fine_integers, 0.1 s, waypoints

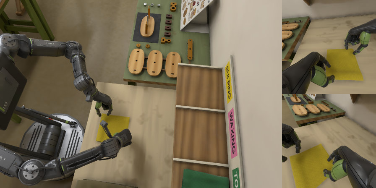R 597 -56 53, -39 22 -89, 79 58 -20, 16, tips 15 25 124, 16 68 125, 6 43 74, -10 40 66, -21 39 59. L 502 45 66, -6 -48 -88, -91 -34 24, 16, tips 15 -25 124, 15 -68 126, 6 -43 74, -10 -40 66, -21 -39 59. Base. Camera 760 -387 1145, -6 47 -88, 99 12 -1
59677,-5593,5295,-12583,-23602,-119,1581,1498,2506,12414,1551,6847,12493,641,4327,7391,-986,4011,6617,-2112,3887,5939,50198,4504,6579,22403,-14660,3051,1556,1506,-2515,12420,1529,-6812,12573,633,-4331,7393,-1012,-4026,6594,-2120,-3931,5923,0,0,0

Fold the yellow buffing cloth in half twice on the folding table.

59488,-5433,4672,-10988,-24233,462,1582,1540,2461,12352,1505,6913,12505,636,4339,7414,-986,4012,6629,-2078,3891,5855,49637,4320,5873,22884,-13588,2949,1580,1513,-2484,12434,1513,-6775,12570,628,-4342,7416,-1013,-4023,6556,-2081,-3964,5834,0,1,0
